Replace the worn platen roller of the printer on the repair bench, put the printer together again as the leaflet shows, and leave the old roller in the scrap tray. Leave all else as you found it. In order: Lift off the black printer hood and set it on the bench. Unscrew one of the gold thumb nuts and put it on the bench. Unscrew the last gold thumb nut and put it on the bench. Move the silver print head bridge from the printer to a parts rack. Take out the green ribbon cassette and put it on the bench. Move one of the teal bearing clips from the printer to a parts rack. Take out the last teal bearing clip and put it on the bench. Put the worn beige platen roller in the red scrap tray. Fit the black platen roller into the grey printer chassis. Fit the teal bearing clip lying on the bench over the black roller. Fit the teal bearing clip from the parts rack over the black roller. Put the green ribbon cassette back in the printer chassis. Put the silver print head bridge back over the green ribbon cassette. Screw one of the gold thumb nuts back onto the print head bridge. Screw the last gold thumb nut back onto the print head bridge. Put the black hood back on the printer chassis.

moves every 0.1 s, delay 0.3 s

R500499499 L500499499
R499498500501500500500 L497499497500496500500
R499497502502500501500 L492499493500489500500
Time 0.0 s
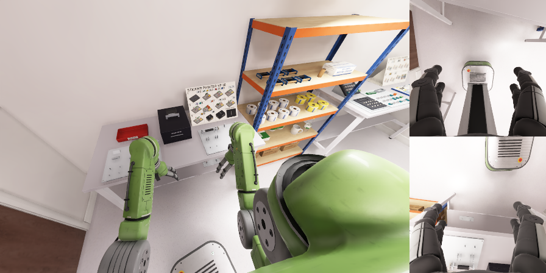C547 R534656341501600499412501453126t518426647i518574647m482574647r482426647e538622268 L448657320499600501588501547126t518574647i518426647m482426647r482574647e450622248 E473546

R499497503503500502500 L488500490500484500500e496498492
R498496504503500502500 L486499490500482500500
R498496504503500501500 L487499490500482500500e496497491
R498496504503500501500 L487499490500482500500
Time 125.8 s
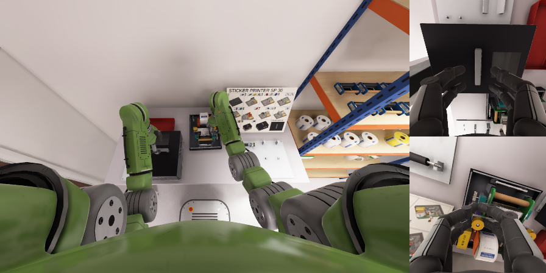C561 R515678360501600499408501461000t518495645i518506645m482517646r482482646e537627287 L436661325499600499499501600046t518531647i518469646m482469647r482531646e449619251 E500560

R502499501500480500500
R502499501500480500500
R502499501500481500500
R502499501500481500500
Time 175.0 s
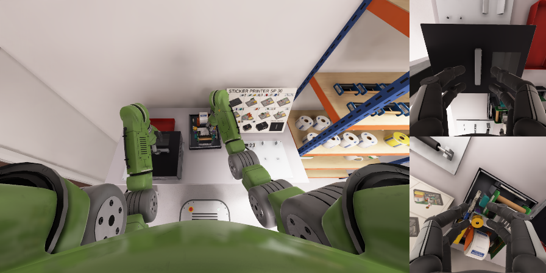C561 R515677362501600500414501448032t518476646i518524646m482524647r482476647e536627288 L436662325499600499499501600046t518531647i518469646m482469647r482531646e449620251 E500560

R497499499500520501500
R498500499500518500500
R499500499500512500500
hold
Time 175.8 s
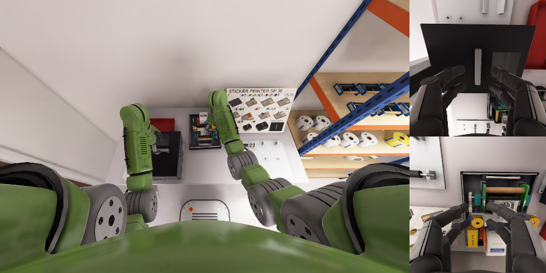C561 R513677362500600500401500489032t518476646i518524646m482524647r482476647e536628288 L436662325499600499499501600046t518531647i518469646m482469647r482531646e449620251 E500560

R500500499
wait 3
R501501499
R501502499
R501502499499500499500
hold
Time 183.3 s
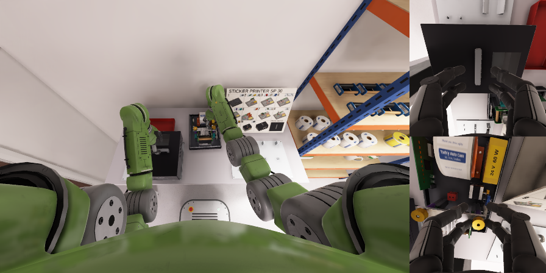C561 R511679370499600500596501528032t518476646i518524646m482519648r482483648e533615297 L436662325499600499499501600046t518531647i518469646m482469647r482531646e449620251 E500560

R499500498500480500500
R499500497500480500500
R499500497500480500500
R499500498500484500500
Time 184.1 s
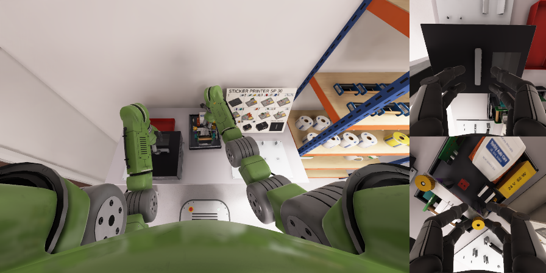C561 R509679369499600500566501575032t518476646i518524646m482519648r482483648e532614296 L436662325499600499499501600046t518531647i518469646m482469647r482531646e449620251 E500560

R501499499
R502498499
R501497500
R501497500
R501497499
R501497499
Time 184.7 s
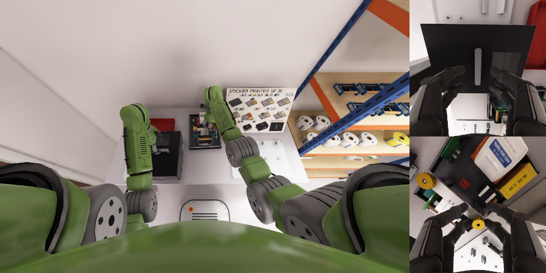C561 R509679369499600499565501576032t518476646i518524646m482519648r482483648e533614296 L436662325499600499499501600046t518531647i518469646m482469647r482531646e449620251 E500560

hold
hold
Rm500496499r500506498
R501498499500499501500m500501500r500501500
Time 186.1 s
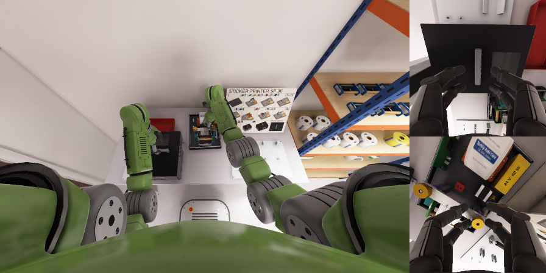C561 R510678370498600500580501561031t518477646i518524646m482521648r482480648e533614296 L436662325499600499499501600046t518531647i518469646m482469647r482531646e449620251 E500560

R503500500500520500500m500503499r500498500
R503500499500520500500
R503499499500520500500t500499500m500504499r500497499
R504499499500520500500m500502499r500496499
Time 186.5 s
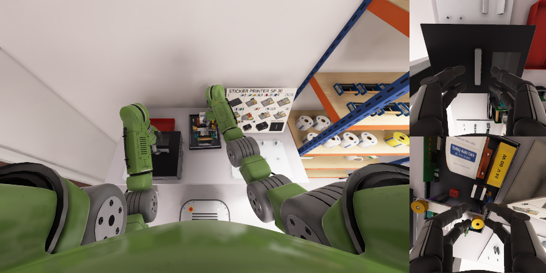C561 R511678370499600501594501535030t518477646i518524646m482521648r482480648e533615296 L436662325499600499499501600046t518531647i518469646m482469647r482531646e449620251 E500560

R504500499500520500500r500497499
R504499499500520500500
R504499499500520500500m500499500r500500499
R503499498500520500500r500501500
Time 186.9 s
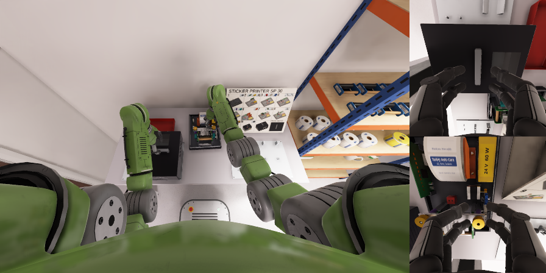C561 R512678370499600501600501507031t518477646i518524646m482525647r482477647e534616296 L436662325499600499499501600046t518531647i518469646m482469647r482531646e449620251 E500560

R503499498500519500500
R503499498500520500500
R504499498500520500500
R504500497500520500500
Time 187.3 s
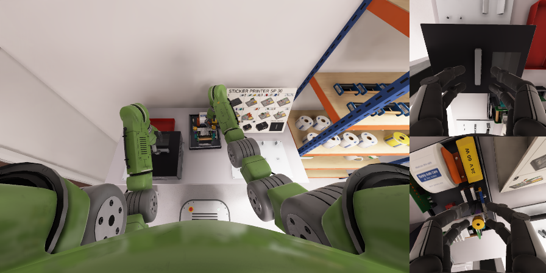C561 R513678370499600501598501478031t518476646i518524646m482524647r482476646e534617296 L436662325499600499499501600046t518531647i518469646m482469647r482531646e449620251 E500560

R503499497500520500500
R503499496500520500500
R503499496500519500500
R503499497500519500500
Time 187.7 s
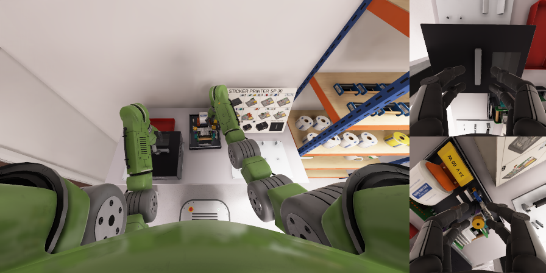C561 R515678370499600501588501452031t518476646i518524646m482524647r482476647e535618295 L436662325499600499499501600046t518531647i518469646m482469647r482531646e449620251 E500560

R503499498500520500500
R502499497500520500500
R502499496500520500500
R502500496500520500500
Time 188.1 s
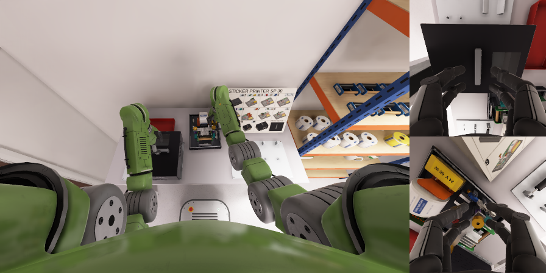C561 R516678369499600501571501429031t518476646i518524646m482524647r482476647e536620294 L436662325499600499499501600046t518531647i518469646m482469647r482531646e449620251 E500560

R502500496500520500500
R502499496500520500500
R502499495500520500500
R502499495500520500500
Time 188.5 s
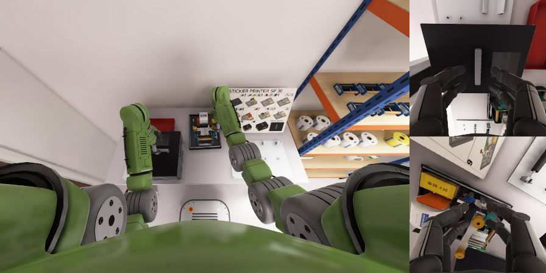C561 R516678368500600501547501412031t518476646i518524646m482524647r482476647e536621293 L436662325499600499499501600046t518531647i518469646m482469647r482531646e449620251 E500560

R501499496500519500500
R500499496500519500500
R500500495499520500500
R500500495499520500500
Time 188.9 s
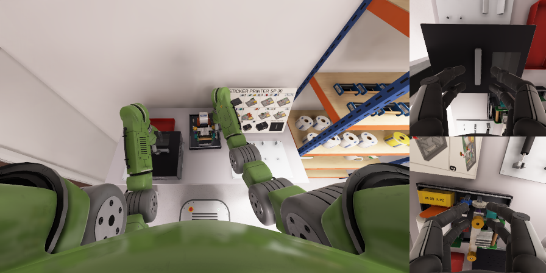C561 R517678367500600501520501402031t518476646i518524646m482524647r482476647e537622292 L436662325499600499499501600046t518531647i518469646m482469647r482531646e449620251 E500560

R500499496500520500500
R500499496500520500500
R500500496500520500500
R499499497500520500500
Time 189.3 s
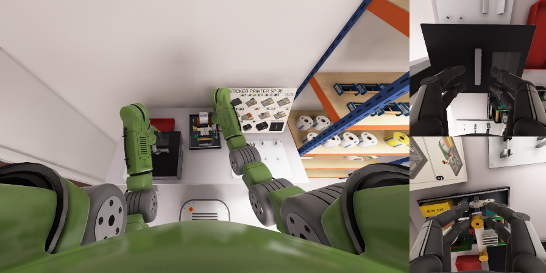C561 R517678365501600501492501400031t518476646i518524646m482524647r482476647e537623291 L436662325499600499499501600046t518531647i518469646m482469647r482531646e449620251 E500560

R499499496500520500500
R499499496500520500500
R499500496500520500500
R499500496500520500500
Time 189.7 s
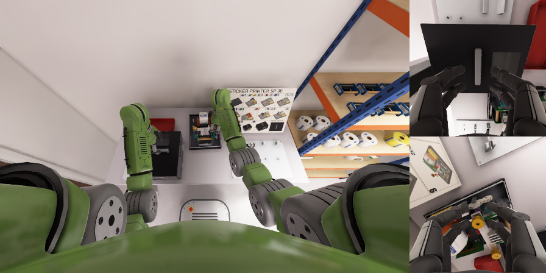C561 R516678364501600501464501407031t518476646i518524646m482524647r482476647e537625290 L436662325499600499499501600046t518531647i518469646m482469647r482531646e449620251 E500560

R499500496500520500500
R498499497500520500500
R498499498500519500500
R498499497500519500500
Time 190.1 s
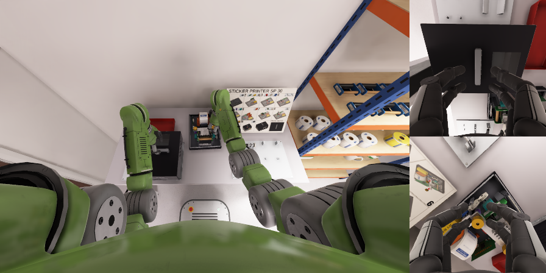C561 R516678363501600500438501421031t518476646i518524646m482524647r482476647e537626289 L436662325499600499499501600046t518531647i518469646m482469647r482531646e449620251 E500560

R498499497500520500500
R498499497500520501500
R498499498500520501500
R498500498500520500500
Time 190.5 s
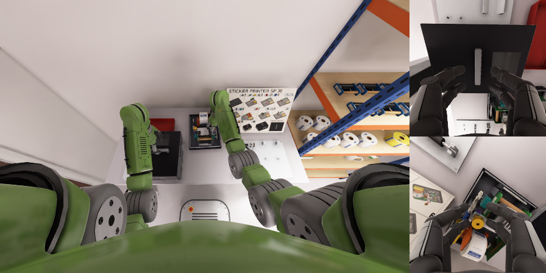C561 R515678363501600500419501441031t518476646i518524646m482524647r482476647e536627289 L436662325499600499499501600046t518531647i518469646m482469647r482531646e449620251 E500560

R497499498500520500500
R496499498500520500500
R497499498500515500500
R499499499500508500500
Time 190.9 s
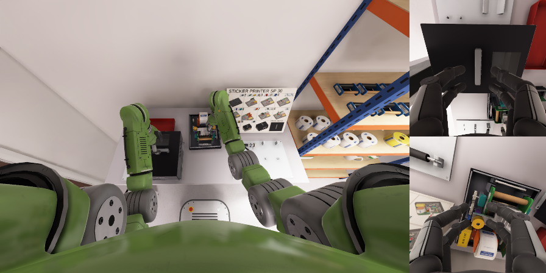C561 R514678362501600500405501467031t518476646i518524646m482524647r482476647e536627288 L436662325499600499499501600046t518531647i518469646m482469647r482531646e449620251 E500560

R501499499
hold
hold
R501500499
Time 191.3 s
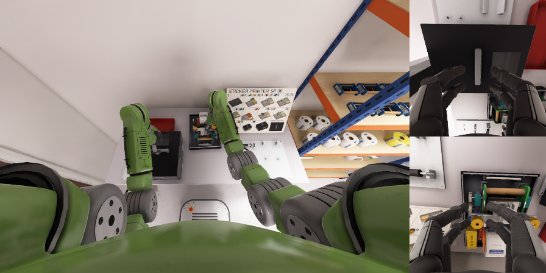C561 R513678362501600499401501488031t518476646i518524646m482524647r482476647e535628288 L436662325499600499499501600046t518531647i518469646m482469647r482531646e449620251 E500560

R501502498
hold
hold
R501499499499500500500
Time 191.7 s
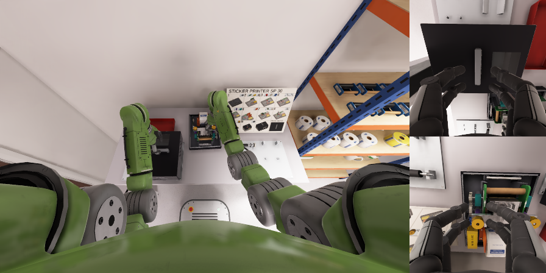C561 R513678362501600499401501488031t518476646i518524646m482524647r482476647e536628288 L436662325499600499499501600046t518531647i518469646m482469647r482531646e449620251 E500560

hold
hold
Rm500493500r500507500
R500499499
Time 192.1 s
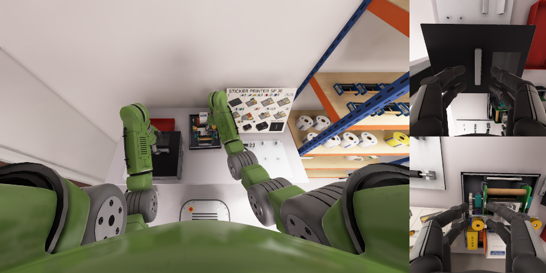C561 R513679362501600499401500488031t518476646i518524646m482524647r482476647e536628288 L436662325499600499499501600046t518531647i518469646m482469647r482531646e449620251 E500560

Rm500493500r500507500
Rm500493500r500508500
Rm500493500
Rm500492499r500509499
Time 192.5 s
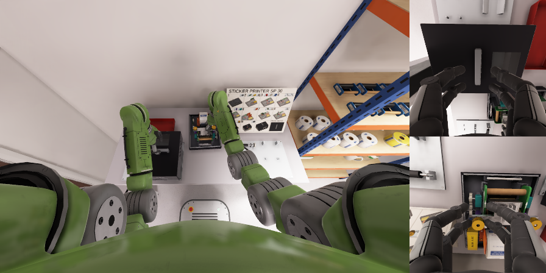C561 R513679362501600498401500488031t518476646i518524646m482519647r482481647e536628288 L436662325499600499499501600046t518531647i518469646m482469647r482531646e449620251 E500560

Rm500490498r500511497
Rm500488496r500513496
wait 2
R501500499500495500500
R502500500500488500500
R503501500500482500500
R504500500500480500500
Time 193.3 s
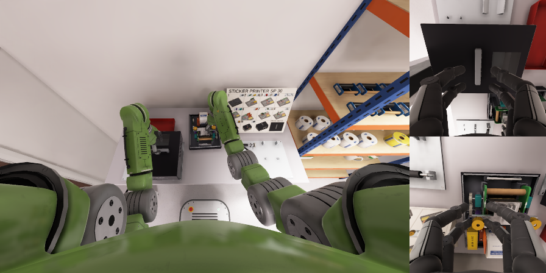C561 R513679362501600499401501488031t518476646i518524646m482518648r482482649e536628289 L436662325499600499499501600046t518531647i518469646m482469647r482531646e449620251 E500560

R504500500500480500500
R504500500500480500500
R504500500500480500500
R503500501500480500500
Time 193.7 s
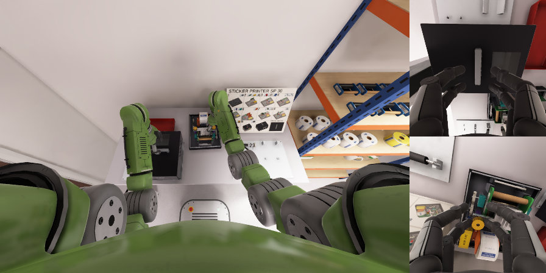C561 R514679362501600499407501464031t518476646i518524646m482518648r482482649e536627289 L436662325499600499499501600046t518531647i518469646m482469647r482531646e449620251 E500560

R503500501500480500500
R503500501500480500500
R503500501500480500500
R502500501500480500500
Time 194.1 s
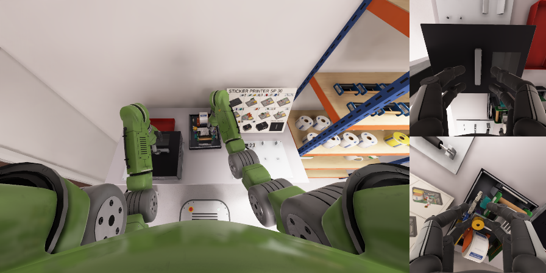C561 R515679363501600499421501439031t518476646i518524646m482518648r482482649e536627289 L436662325499600499499501600046t518531647i518469646m482469647r482531646e449620251 E500560

R502500501500480500500
R502500502500480500500
R502500502500480500500
R502500502501480500500
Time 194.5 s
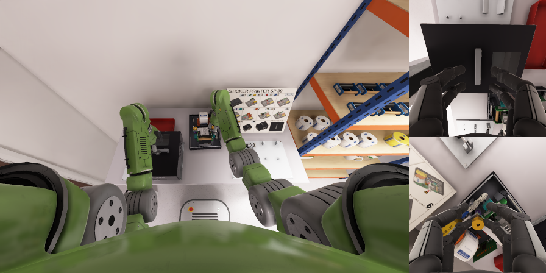C561 R516679364501600500442500419031t518476646i518524646m482518648r482482649e537626290 L436662325499600499499501600046t518531647i518469646m482469647r482531646e449620251 E500560

R501500502501480500500
R501500501500480500500
R501500502500480500500
R501500502500480500500
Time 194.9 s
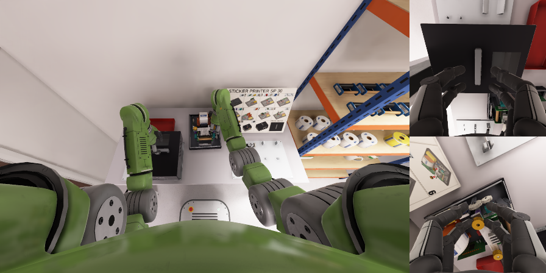C561 R517679365501600500467501406031t518476646i518524646m482518648r482482649e537625290 L436662325499600499499501600046t518531647i518469646m482469647r482531646e449620251 E500560

R501500501500480500500
R500500501500480500500
R500500501500480500500
R500500501500480500500
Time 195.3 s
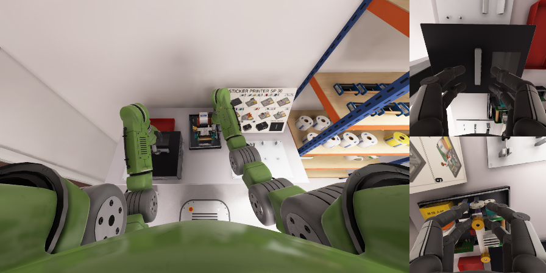C561 R517679366501600500495501400031t518476646i518524646m482518648r482482649e537624291 L436662325499600499499501600046t518531647i518469646m482469647r482531646e449620251 E500560

R500500501500480500500
R499500501500480500500
R499500501500480500500
R499500501500480500500
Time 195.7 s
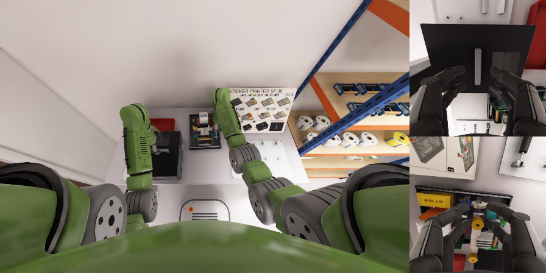C561 R517679367501600501524501403031t518476646i518524646m482517648r482482649e537622292 L436662325499600499499501600046t518531647i518469646m482469647r482531646e449620251 E500560

R498500501500480500500
R498500501500480500500
R498500500500480500500
R498500500500480500500
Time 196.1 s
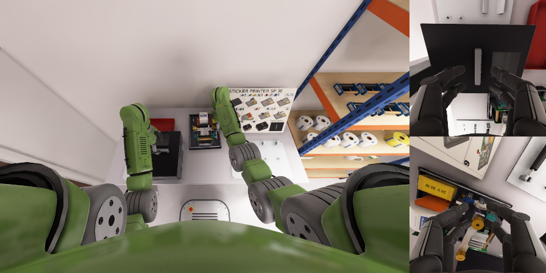C561 R516679368500600501550500414031t518476646i518524646m482517648r482482649e536621293 L436662325499600499499501600046t518531647i518469646m482469647r482531646e449620251 E500560

R498501500500480500500
R498501500500480500500
R498501500500480500500
R498501500500479500500r500511497
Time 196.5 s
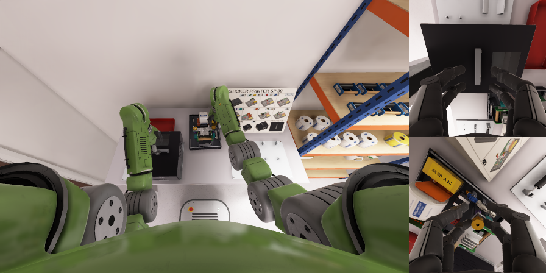C561 R516679369500600501573500431031t518476646i518524646m482517648r482482649e536619294 L436662325499600499499501600046t518531647i518469646m482469647r482531646e449620251 E500560

R497501500500479500500
R497501499500480500500
R497501499500480500500
R498501499500480500500
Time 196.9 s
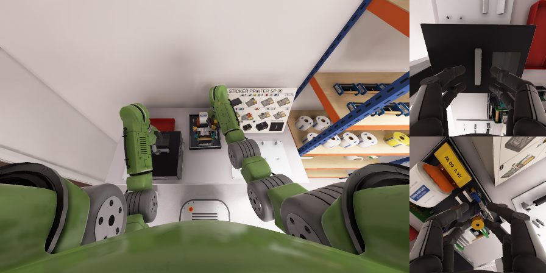C561 R515679370500600501590500455031t518476646i518524646m482517648r482482649e535618296 L436662325499600499499501600046t518531647i518469646m482469647r482531646e449620251 E500560

R497501499500480500500
R497501499500480500500
R497501498500480500500
R498500498500480500500
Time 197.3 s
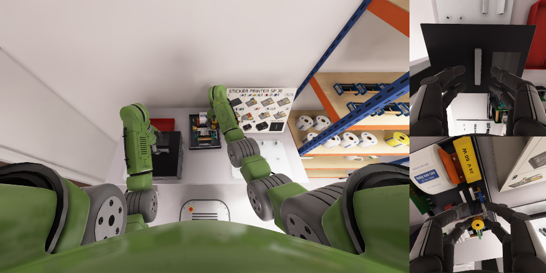C561 R513679370500600501598501483031t518476646i518524646m482517648r482482649e534617296 L436662325499600499499501600046t518531647i518469646m482469647r482531646e449620251 E500560

R498500498500480500500
R498500498501480500500
R498500497501480500500
R498501497500480500500e499495500
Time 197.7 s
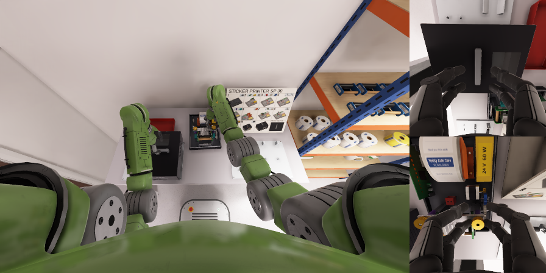C561 R512679370499600500599501511031t518476646i518524646m482518648r482482649e534616297 L436662325499600499499501600046t518531647i518469646m482469647r482531646e449620251 E500560

R498501497500480500500
R498501497500480501500
R498501496500480501500
R499501496500480500500
